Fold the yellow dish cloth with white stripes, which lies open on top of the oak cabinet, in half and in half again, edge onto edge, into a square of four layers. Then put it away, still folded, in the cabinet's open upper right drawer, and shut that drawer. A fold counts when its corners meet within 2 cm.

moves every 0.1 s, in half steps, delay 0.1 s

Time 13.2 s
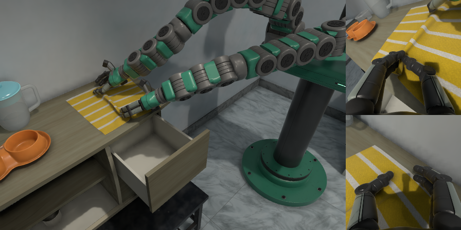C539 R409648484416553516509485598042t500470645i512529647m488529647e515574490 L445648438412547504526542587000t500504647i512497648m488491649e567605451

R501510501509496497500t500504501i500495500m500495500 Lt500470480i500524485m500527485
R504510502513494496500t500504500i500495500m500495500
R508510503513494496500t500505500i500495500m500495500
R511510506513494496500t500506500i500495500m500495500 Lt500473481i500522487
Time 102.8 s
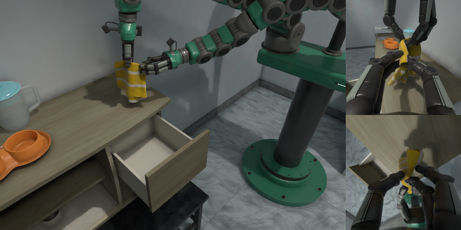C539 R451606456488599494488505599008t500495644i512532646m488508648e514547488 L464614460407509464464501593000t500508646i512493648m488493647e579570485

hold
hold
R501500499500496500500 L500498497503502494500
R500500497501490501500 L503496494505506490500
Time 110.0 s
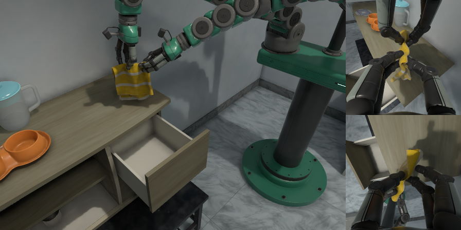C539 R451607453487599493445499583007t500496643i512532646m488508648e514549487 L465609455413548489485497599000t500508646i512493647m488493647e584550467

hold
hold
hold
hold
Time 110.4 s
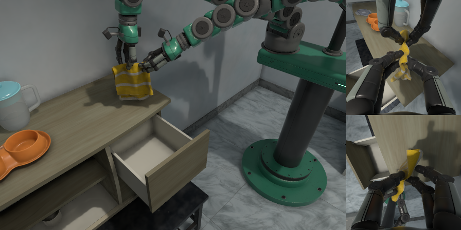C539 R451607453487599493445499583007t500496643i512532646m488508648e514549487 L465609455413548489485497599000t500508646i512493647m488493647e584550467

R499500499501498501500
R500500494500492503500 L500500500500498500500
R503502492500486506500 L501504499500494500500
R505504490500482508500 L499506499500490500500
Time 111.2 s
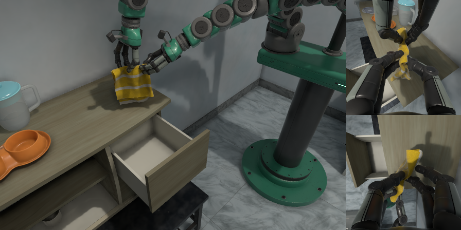C539 R452608449482598491430494572007t500496643i512532646m488508648e518541488 L465611454415549482477496597000t500508646i512493647m488493647e584554472

R497516511 L495516510499498501500
R492518521501500499500 L491518520
R489516527502500496500 L488518528
R488514531502500496500 L488516531
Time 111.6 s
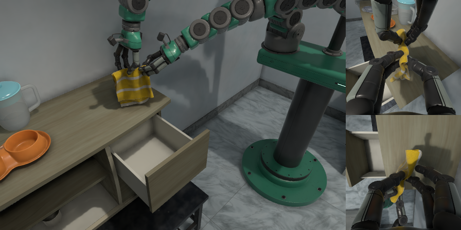C539 R451612452483598491429494570007t500496643i512532646m488508648e518541489 L464614458414548481476496597000t500508646i512493647m488493647e583558476

R488514534 L488516534
R489512532501500499500 L489514532
R491508528 L491510528
R494506520 L494506520
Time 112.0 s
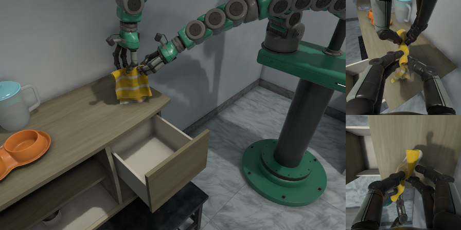C539 R448615459485598492429494570007t500496643i512532646m488508648e515542493 L462617464415548480476497597000t500508646i512493647m488493647e581562482

R497504511 L497504511
hold
hold
L500500500
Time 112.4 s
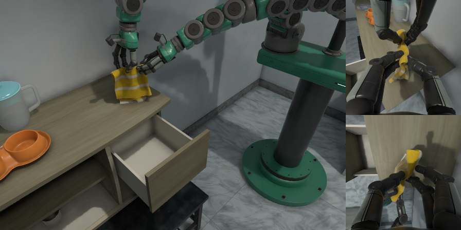C539 R448615461485598492429494570007t500496643i512532646m488508648e515542495 L461618467414548480476496597000t500508646i512493647m488493647e580563484

hold
hold
hold
hold
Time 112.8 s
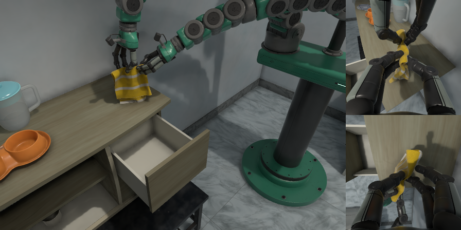C539 R448615461485598492429494570007t500496643i512532646m488508648e515542495 L461618467414548480476497597000t500508646i512493647m488493647e580563485

hold
hold
hold
hold
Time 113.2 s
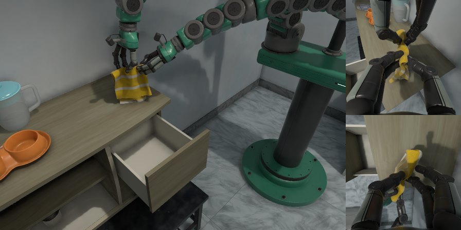C539 R448615461485599492429494570007t500496643i512532646m488508648e515542494 L461618467414548480476497597000t500508646i512493647m488493647e580563485

hold
hold
hold
hold
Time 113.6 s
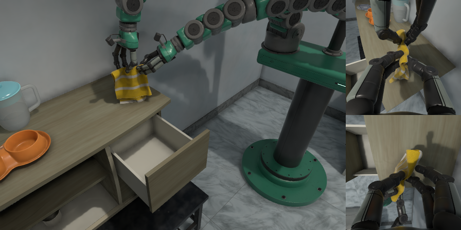C539 R448615461485599492429494570007t500496643i512532646m488508648e515542494 L461618467414548480476497597000t500508646i512493647m488493647e580563485

hold
hold
hold
hold
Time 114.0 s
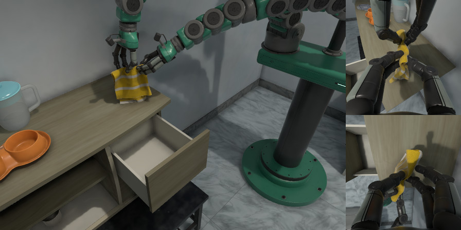C539 R448615461485599492429494570007t500496643i512532646m488509648e515542494 L461618467414548480476497597000t500508646i512493647m488493647e580563485

hold
hold
hold
hold
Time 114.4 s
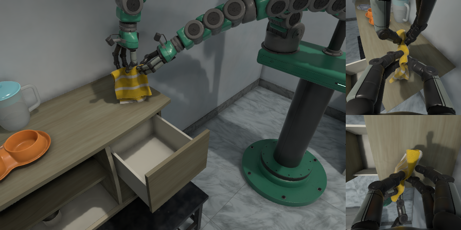C539 R448615461485599492429494570007t500496643i512532646m488509648e515542494 L461618467414548480476497597000t500508646i512493647m488493647e580563485

hold
hold
hold
hold
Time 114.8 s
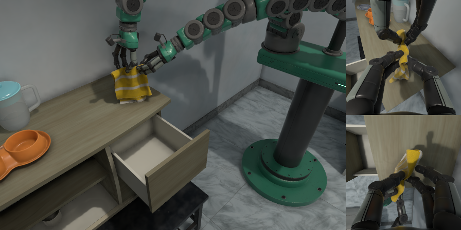C539 R448615461485598492429494570007t500496643i512532646m488509648e515542494 L461618467414548480476497597000t500508646i512493647m488493647e580563485

hold
hold
hold
hold
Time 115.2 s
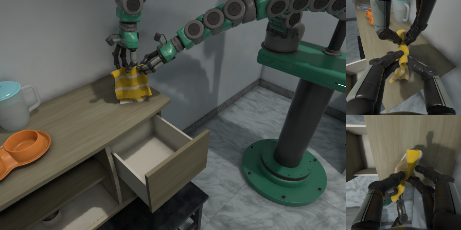C539 R448615461485599492429494570007t500496643i512532646m488509648e515542494 L461618467414548480476497597000t500508646i512493647m488493647e580563485

hold
hold
hold
hold
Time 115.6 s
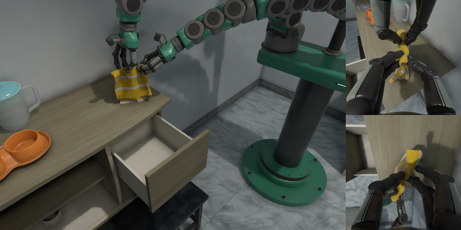C539 R448615461485599492429494570007t500496643i512532646m488509648e515542494 L461618467414548480476497597000t500508646i512493647m488493647e580563485

hold
hold
hold
hold
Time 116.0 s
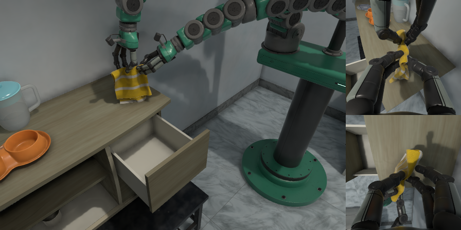C539 R448615461485599492429494570007t500496643i512532646m488509648e515542494 L461618467414548480476497597000t500508646i512493647m488493647e580563485

Le496490493
hold
Le496488493
hold
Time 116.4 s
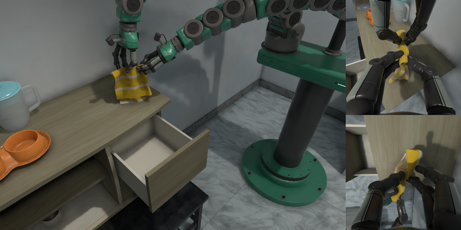C539 R448615461485599492429494570007t500496643i512532646m488509648e515542494 L461618467414548480476497597000t500508646i512493647m488493647e580562484

R500500500 L500498500e495488491
Le495486491
hold
Le496488493
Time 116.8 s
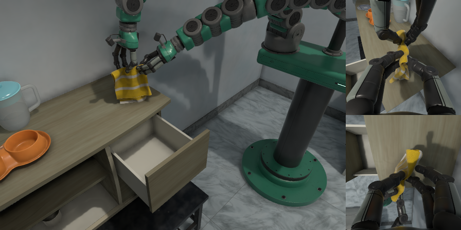C539 R448615461485599492429494570007t500496643i512532646m488509648e515542494 L461617467414548480476497597000t500508646i512493647m488493647e579560482

hold
R500500500
Le496488493
R500500500
